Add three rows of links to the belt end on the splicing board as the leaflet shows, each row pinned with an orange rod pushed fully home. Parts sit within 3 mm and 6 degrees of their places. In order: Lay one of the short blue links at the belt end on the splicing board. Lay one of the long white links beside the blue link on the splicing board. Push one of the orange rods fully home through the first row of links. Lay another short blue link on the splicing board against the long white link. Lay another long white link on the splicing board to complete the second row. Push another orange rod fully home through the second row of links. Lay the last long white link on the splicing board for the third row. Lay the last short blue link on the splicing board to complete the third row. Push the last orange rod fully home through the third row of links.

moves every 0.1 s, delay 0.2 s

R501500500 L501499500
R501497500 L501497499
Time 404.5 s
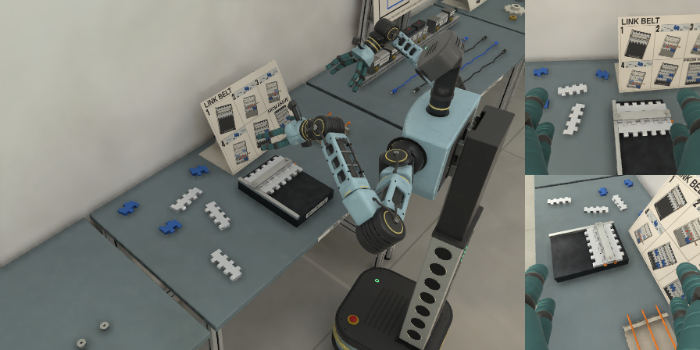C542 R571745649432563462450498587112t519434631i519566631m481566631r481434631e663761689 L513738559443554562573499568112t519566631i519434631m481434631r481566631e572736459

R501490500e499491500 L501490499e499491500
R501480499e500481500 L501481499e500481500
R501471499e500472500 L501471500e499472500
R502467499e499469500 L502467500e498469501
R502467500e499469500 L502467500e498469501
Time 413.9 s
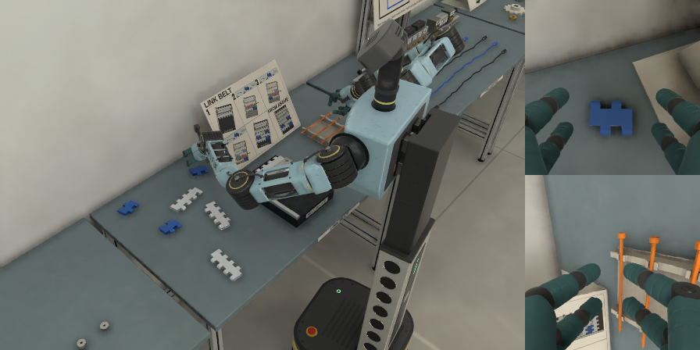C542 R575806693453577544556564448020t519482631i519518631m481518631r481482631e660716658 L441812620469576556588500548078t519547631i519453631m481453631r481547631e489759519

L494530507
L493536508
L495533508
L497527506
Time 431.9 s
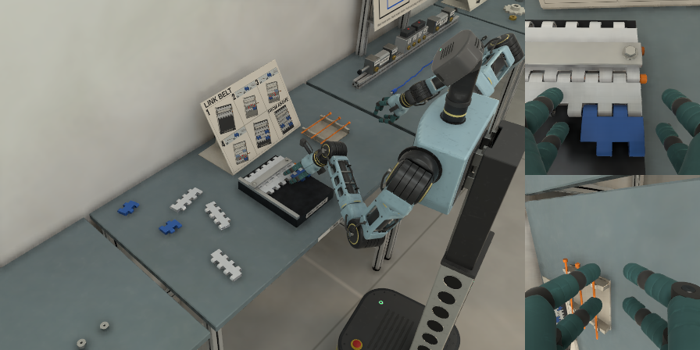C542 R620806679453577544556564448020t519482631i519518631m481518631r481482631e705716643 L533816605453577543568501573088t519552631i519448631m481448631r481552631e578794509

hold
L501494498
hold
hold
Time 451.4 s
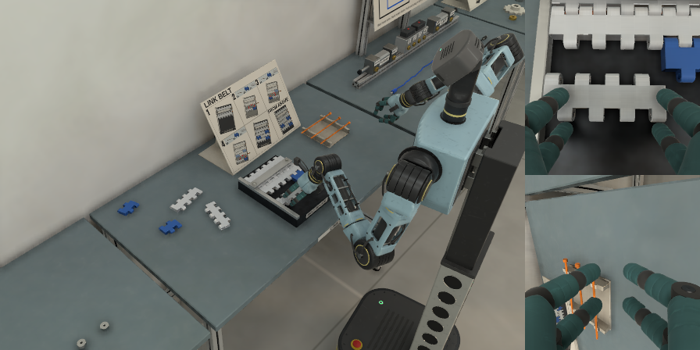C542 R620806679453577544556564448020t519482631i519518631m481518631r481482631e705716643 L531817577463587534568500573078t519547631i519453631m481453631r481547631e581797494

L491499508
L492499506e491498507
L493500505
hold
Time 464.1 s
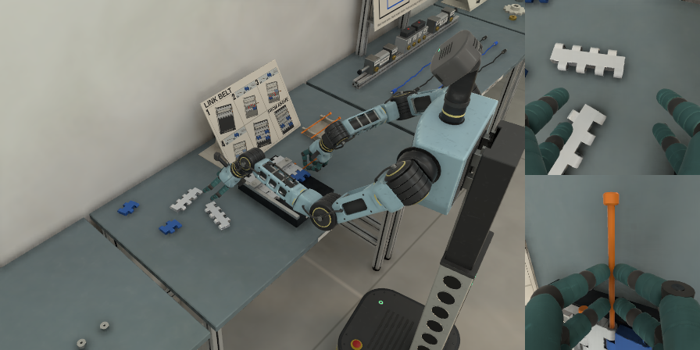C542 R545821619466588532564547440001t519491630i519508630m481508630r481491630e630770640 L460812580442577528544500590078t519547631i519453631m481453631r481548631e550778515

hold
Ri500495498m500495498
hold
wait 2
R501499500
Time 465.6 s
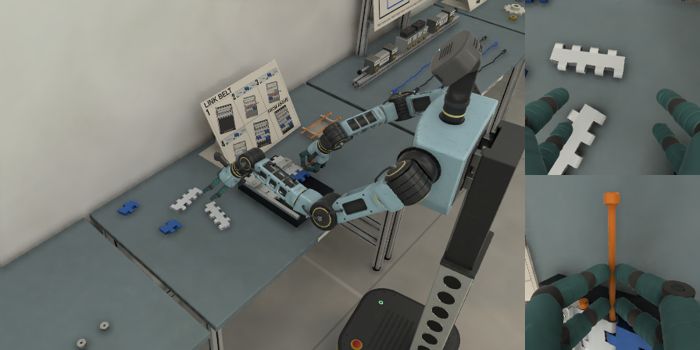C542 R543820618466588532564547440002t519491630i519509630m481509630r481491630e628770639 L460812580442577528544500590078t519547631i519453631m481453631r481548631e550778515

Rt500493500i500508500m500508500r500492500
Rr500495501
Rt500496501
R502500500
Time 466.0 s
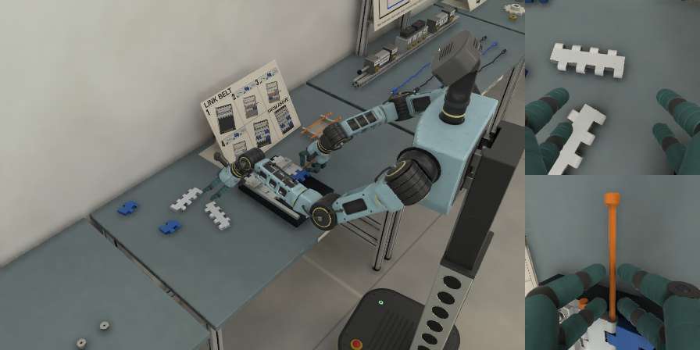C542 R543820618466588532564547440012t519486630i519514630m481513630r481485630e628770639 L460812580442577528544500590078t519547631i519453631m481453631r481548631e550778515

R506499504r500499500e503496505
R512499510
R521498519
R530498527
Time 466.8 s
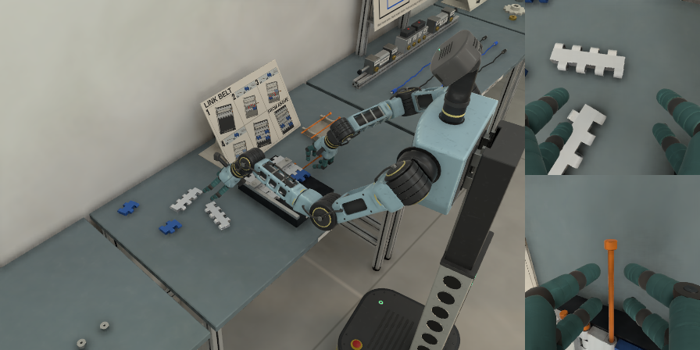C542 R551820625466588532564547440020t519482631i519518631m481518631r481482631e637768645 L460812580442577528544500590078t519547631i519453631m481453631r481548631e550778515

R524500523
R516499516
R510499509
hold
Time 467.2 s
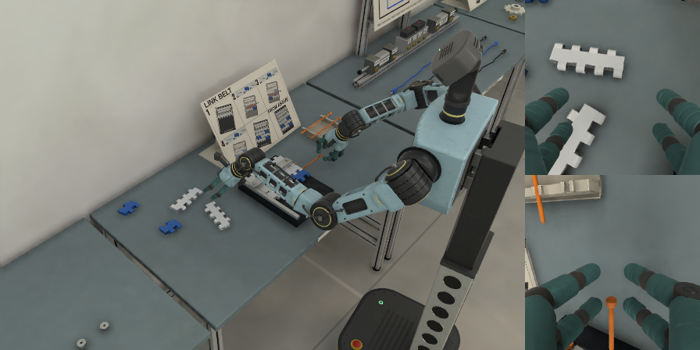C542 R561820636465588532564547440020t519482631i519518631m481518631r481482631e649764651 L460812580442577528544500590078t519547631i519453631m481453631r481548631e550778515

hold
R501500499
hold
hold
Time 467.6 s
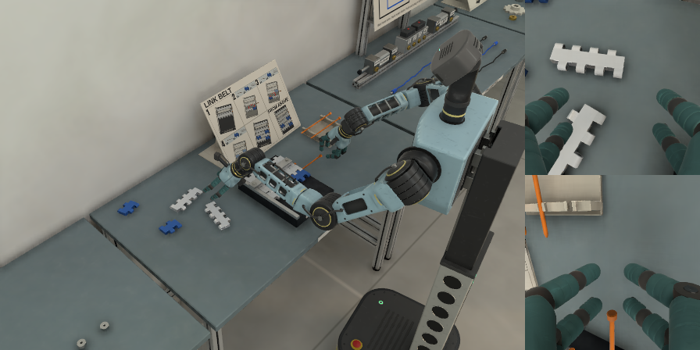C542 R564820638466588532564547440020t519482631i519518631m481518631r481482631e652763652 L460812580442577528544500590078t519547631i519453631m481453631r481548631e550777515

hold
R496497504
R491495508
R488494506
R486496500
R484497491
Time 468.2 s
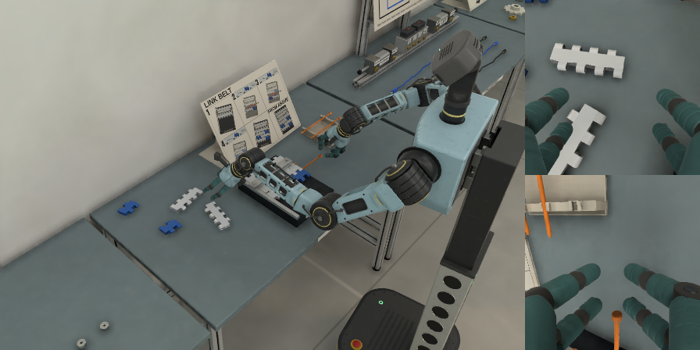C542 R562819640466588532564547440020t519482631i519518631m481518631r481482631e651763652 L460812580442577528544500590078t519547631i519453631m481453631r481548631e550778515

R480498483
R477498476
R474499473
R473499471
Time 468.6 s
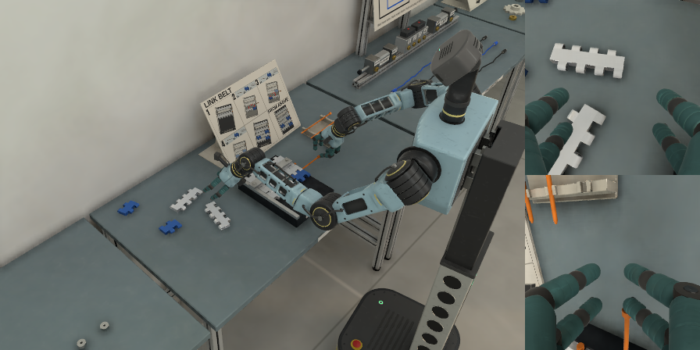C542 R557819637466588532564547439020t519482631i519518631m481518631r481482631e646764651 L460812580442577528544500590078t519547631i519453631m481453631r481548631e550778515

R472499470
R474499471
R476499473
R481499478
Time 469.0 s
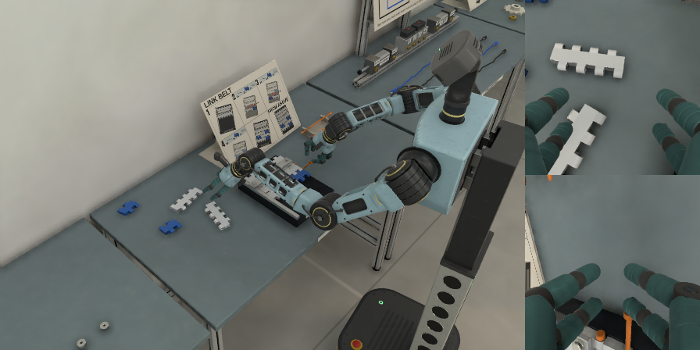C542 R548818628466588532564547439020t519482631i519518631m481518631r481482631e636767646 L460812580442577528544500590078t519547631i519453631m481453631r481548631e550778515

R486499483
R490499488
R493499492
R496499495
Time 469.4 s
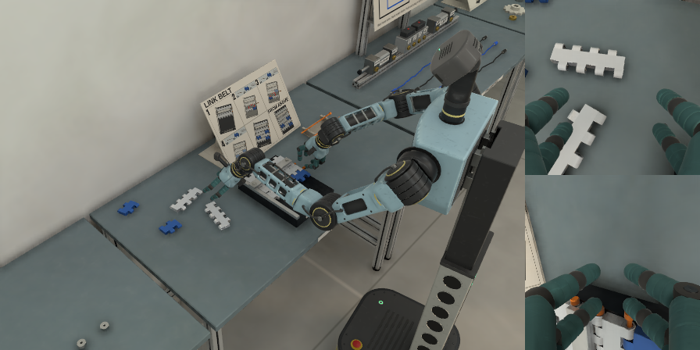C542 R541818622466588532564547440020t519482631i519518631m481518631r481482631e628768640 L460812580442577528544500590078t519547631i519453631m481453631r481548631e551778515

R499499497
R504499501m500500501
R508499503
R514499501
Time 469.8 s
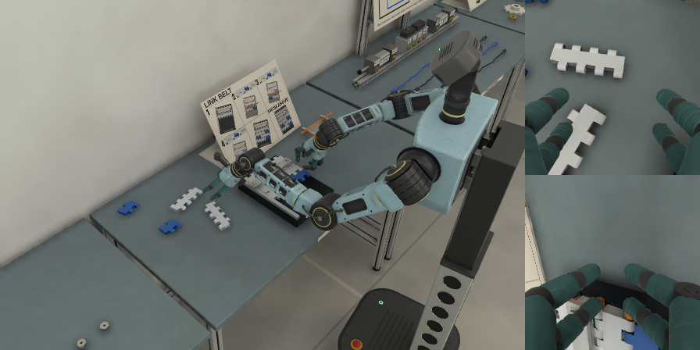C542 R540818620466588532564547440020t519482631i519518631m481518631r481482631e626768639 L460812580442577528544500590078t519547631i519453631m481453631r481548631e551778515

R517499498
R518498496
R515498495
hold
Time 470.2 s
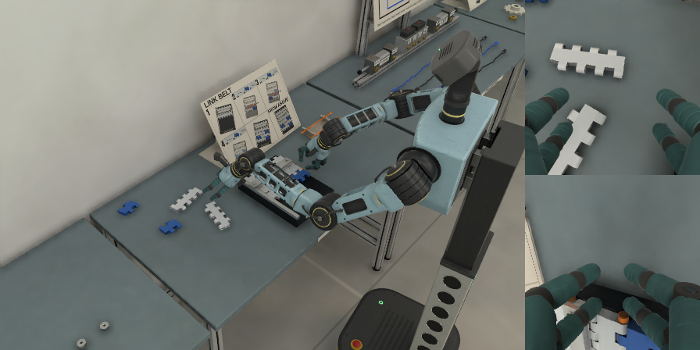C542 R544818620466588532564547440020t519482631i519518631m481518631r481482631e629768640 L460812580442577528544500590078t519547631i519453631m481453631r481548631e551778515

hold
hold
hold
R506497506 L499499491500503500500
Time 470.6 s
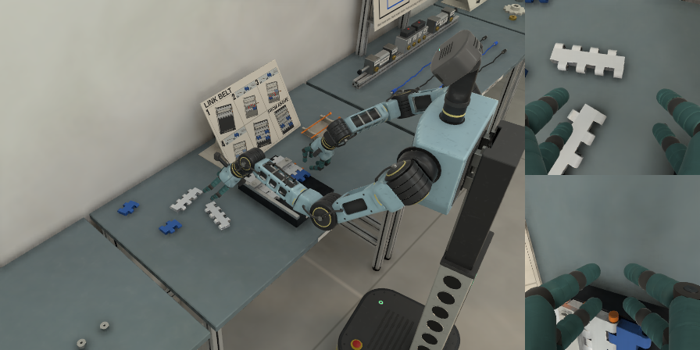C542 R547818619466588532564547440020t519482631i519518631m481518631r481482631e631769641 L460812580442577528544500590078t519547631i519453631m481453631r481548631e550778515

R511493515 L497499481500506500500
R519489529 L494499465500511500500
R527486541501500501500e534484526 L491499452500515500500
R535488550 L490499448500517500500
R541491554502500502500 L490499450500517501500
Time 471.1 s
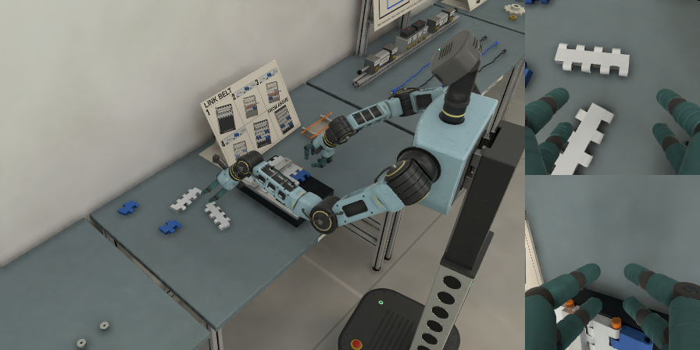C542 R549816623466588532564547440020t519482631i519518631m481518631r481482631e634768644 L459812575444577531549500587078t519547631i519453631m481453631r481548631e550779511

R545496556 L492499461501513501500
R546498556502500502500 L495498472501510500500
R546499556502500502500 L498499483
R547499556503500502500 L499499492500503500500
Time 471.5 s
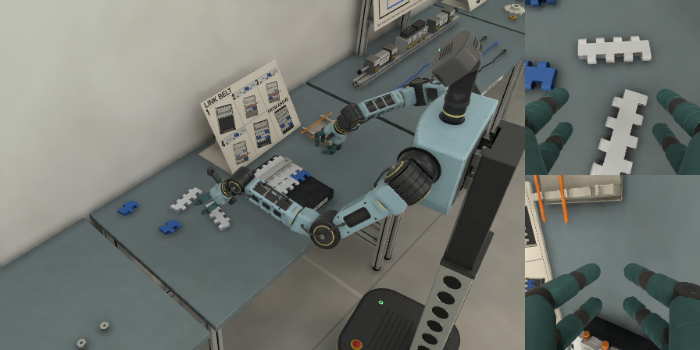C542 R560813639464587533564549440020t519482631i519518631m481518631r481482631e650762653 L456812560450576540563501577078t519547631i519453631m481453631r481548631e549780499

R547499556503501502500
R547499556503501502500
R547499555 L501499499
R546498555502500502500
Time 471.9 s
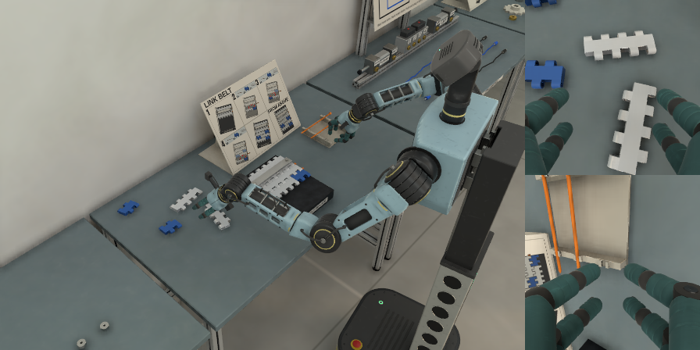C542 R575813657462586535562552441020t519482631i519518631m481518631r481482631e669753657 L455812556452576543567500574078t519547631i519453631m481453631r481548631e548780496

R546499554502500502500
R545498553503500503500
R541499549
R536498542502500502500
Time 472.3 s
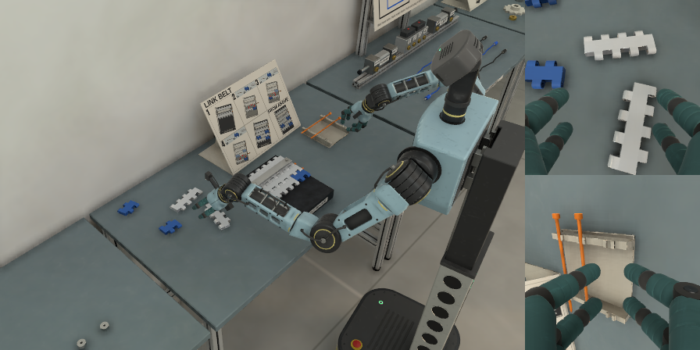C542 R589813675460584537561554442020t519482631i519518631m481518631r481482631e683742656 L455812556452576543567500574078t519547631i519453631m481453631r481548631e548780496

R527499532
R519498522501500501500
R511499512
hold
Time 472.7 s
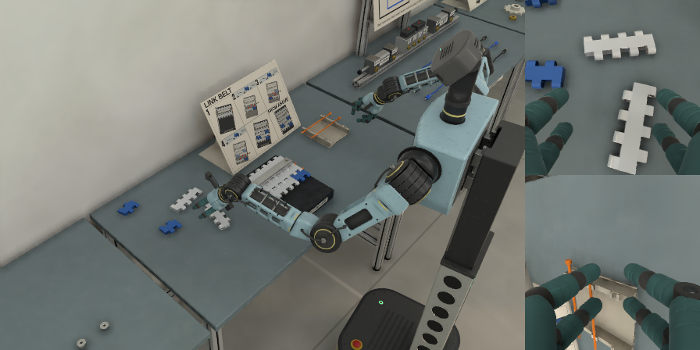C542 R601813690458582539560557444020t519482631i519518631m481518631r481482631e691734654 L455812556452576543567500574078t519547631i519453631m481453631r481548631e548780496

hold
hold
hold
hold
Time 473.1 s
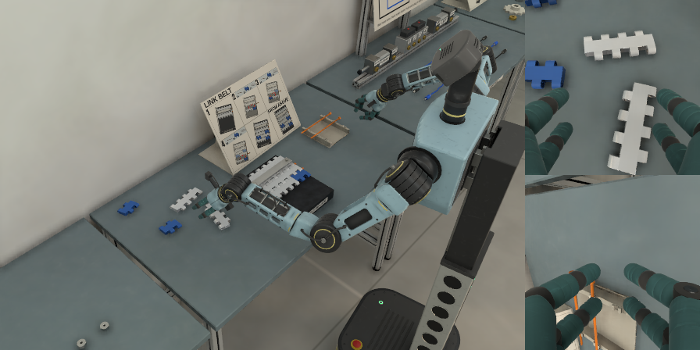C542 R603813693458582539560557444020t519482631i519518631m481518631r481482631e692733653 L455812556452576543567500574078t519547631i519453631m481453631r481548631e548780496

hold
R500499497
hold
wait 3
B503503500
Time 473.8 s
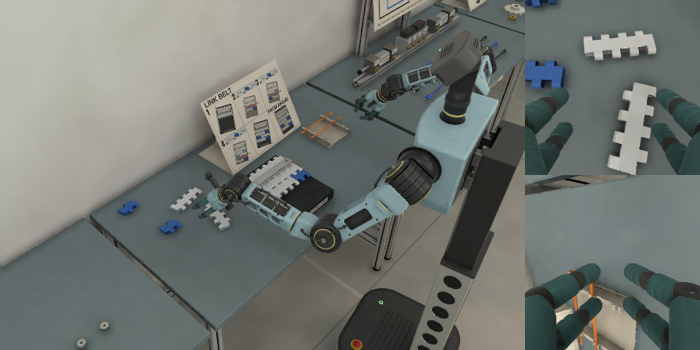C542 R603813692458582539560557444020t519482631i519518631m481518631r481482631e692733653 L455812556452576543567500574078t519547631i519453631m481453631r481548631e548780496

B510512500
B521523500
B530533500
B536540500
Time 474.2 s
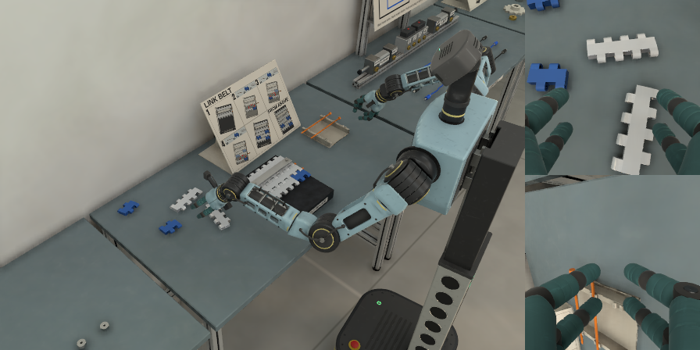C542 R601813692458582539559558444020t519482631i519518631m481518631r481482631e690733653 L453811556452576543567501574078t519547631i519453631m481453631r481548631e546780495

B537541500
B534537500
B526529500
B516518499
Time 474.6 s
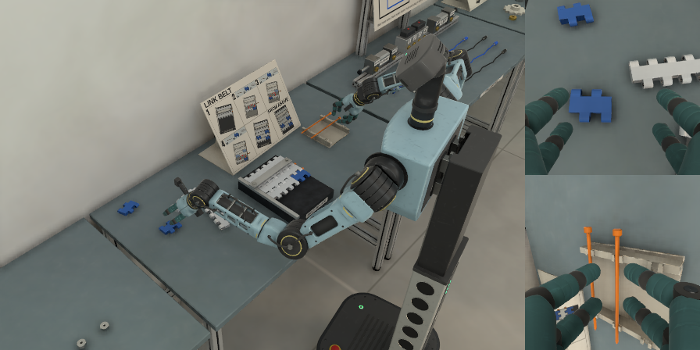C542 R577813686458582539560557444020t519482631i519518631m481518631r481482631e669733648 L429813549452577543567500574078t519547631i519453631m481453631r481548631e526780490

hold
hold
hold
hold
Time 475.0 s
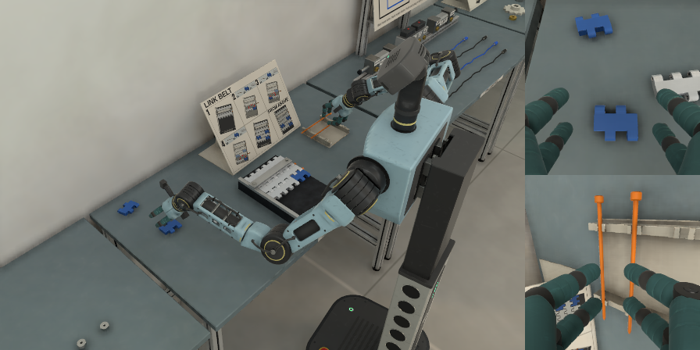C542 R569813683458582539560557444020t519482631i519518631m481518631r481482631e659732644 L421812547452576543567500574078t519547631i519453631m481453631r481548631e515780487

hold
hold
hold
hold
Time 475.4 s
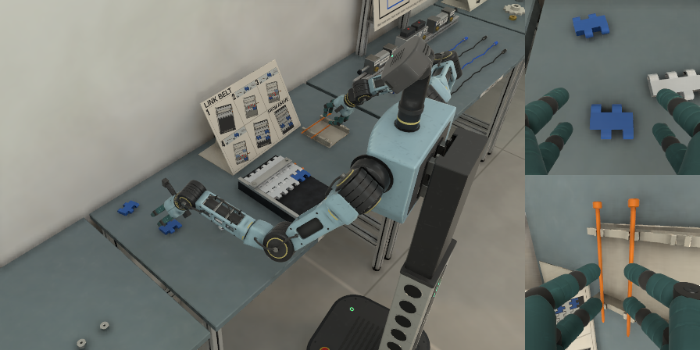C542 R570813684458582539560557444020t519482631i519518631m481518631r481482631e659733645 L422812548452576543567500574078t519547631i519453631m481453631r481548631e515780488

hold
hold
hold
L499506500r500499500
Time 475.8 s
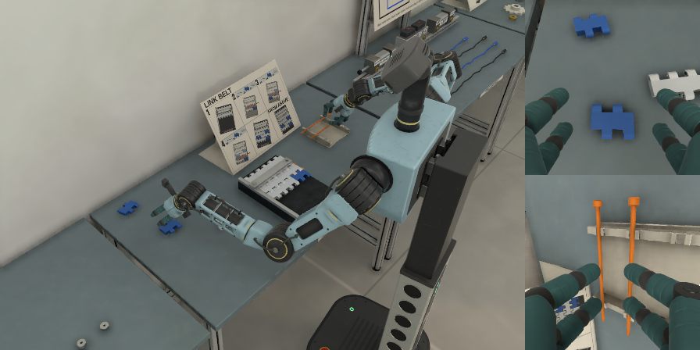C542 R570813684458582539559557444020t519482631i519518631m481518631r481482631e659733645 L422811548452576543567500574078t519547631i519453631m481453631r481548631e515780487

L499512500
L498521502
L496528503
L495532504
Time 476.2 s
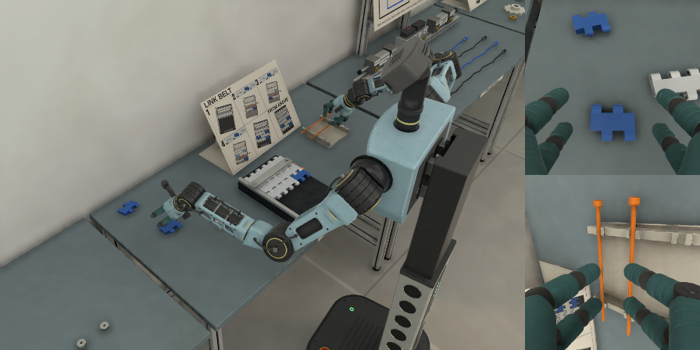C542 R570813684458582539559557444020t519482631i519518631m481518631r481482631e659733645 L421814548452576543567500574078t519547631i519453631m481453631r481548631e515780488

L495531505
L496525504500499500500
L497517502
L499510501
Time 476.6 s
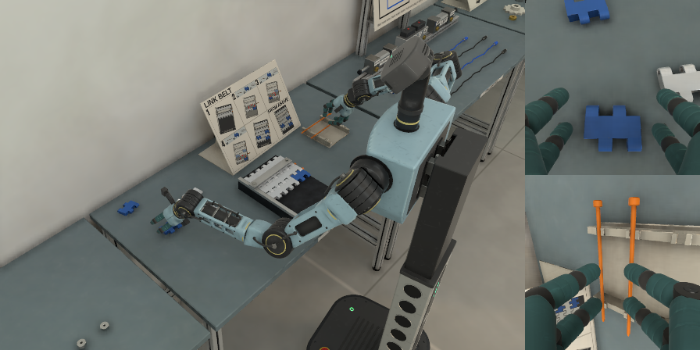C542 R570813684458582539559557444020t519482631i519518631m481518631r481482631e659733645 L420824550452576543567500574078t519547631i519453631m481453631r481547631e515779491

L500505499500500500500
L501501499
hold
hold
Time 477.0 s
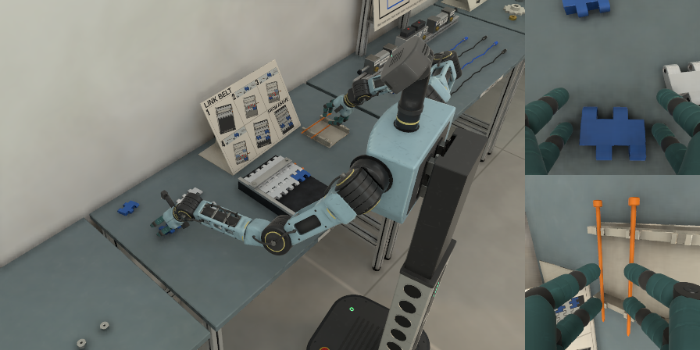C542 R570813684458582539559557444020t519482631i519518631m481518631r481482631e659733645 L419827550452576543567500574078t519547631i519453631m481453631r481547631e514779493

Lt500494500i500506500m500506500r500493500
Lt500488500i500512500m500512500r500487500
Lt500488500
L500500499t500488500i500512500m500512500r500488500
Lt500495500i500505500m500510500r500495500
Lt500495500i500505500m500499500r500500501
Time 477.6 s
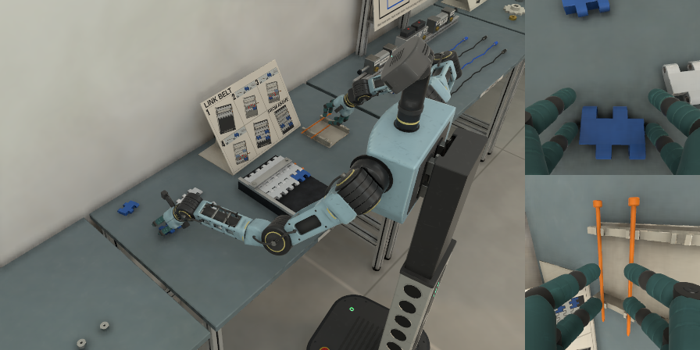C542 R570813684458582539559557444020t519482631i519518631m481518631r481482631e659733645 L419827550452576543567500574060t519538631i519461631m481460631r481539631e514779493

Li500504500m500505500r500495500
Lt500489497i500517496m500518497r500481497
Lt500481494i500530490m500534492r500466491
Lt500478492i500534486m500541487r500459486
